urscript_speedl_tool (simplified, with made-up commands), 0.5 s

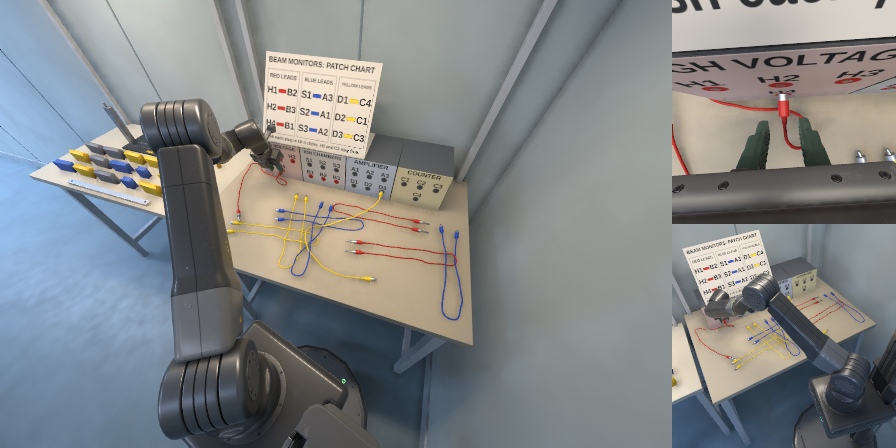R -249 602 803, 12 92 38, 96 0 -29, 31. Base. Head -57 50. Camera 1531, 0 77 64, 100 0 0

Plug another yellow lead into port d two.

speedl(in_tool([-0.144, -0.016, -0.090, 0.38, -0.02, -0.86]), a=5)
rq_move(184)
set_base([0.000, 0.000, 0.000])
set_head([0.00, 0.00])
